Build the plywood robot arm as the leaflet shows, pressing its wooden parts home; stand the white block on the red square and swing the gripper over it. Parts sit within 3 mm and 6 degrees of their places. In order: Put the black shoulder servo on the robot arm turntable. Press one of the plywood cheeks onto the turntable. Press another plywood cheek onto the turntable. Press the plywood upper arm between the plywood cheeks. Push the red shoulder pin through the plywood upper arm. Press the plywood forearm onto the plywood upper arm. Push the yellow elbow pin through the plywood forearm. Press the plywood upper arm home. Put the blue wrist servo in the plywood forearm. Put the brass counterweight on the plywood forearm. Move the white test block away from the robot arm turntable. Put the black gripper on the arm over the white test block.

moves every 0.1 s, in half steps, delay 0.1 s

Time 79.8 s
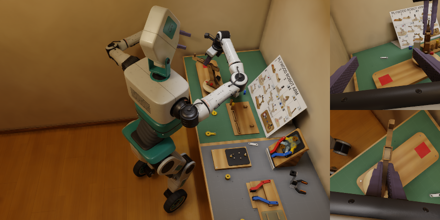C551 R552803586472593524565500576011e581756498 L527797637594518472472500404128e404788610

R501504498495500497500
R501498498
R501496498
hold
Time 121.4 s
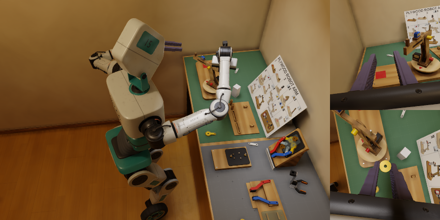C551 R572787551512591540596499474025e550753455 L514794620598517504504500400040e379790588

R479490591
R483508565506498499500
R492520535
R501526510
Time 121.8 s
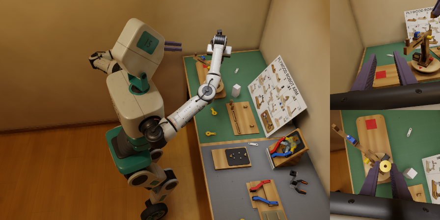C551 R567785571511589544597500476025e538749473 L514794620598517504504500400040e379790588

R502520501
R501510498
R500504500
hold
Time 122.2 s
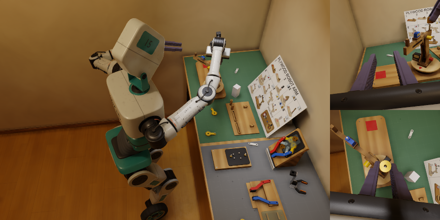C551 R567789572511589545597500476025e539751473 L514794620598517503503500400040e379791588

hold
hold
R500502500
R502506501497500501500
R502506501
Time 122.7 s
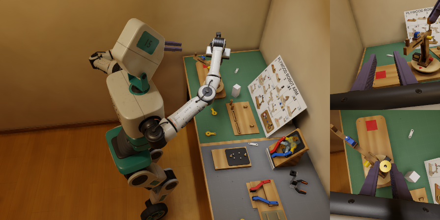C551 R567790572511589545597500476025e538752473 L514794620598517503504500400040e379791588

R500504500
R501506498
R503508499
hold
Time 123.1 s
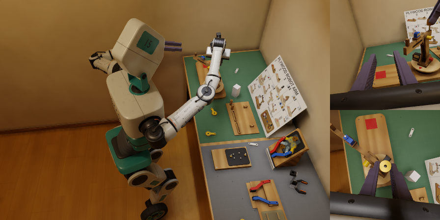C551 R567791572511589544597500476025e538752474 L514794620598517503503500400040e379791588

hold
hold
R500508500
R498518499
R500522500
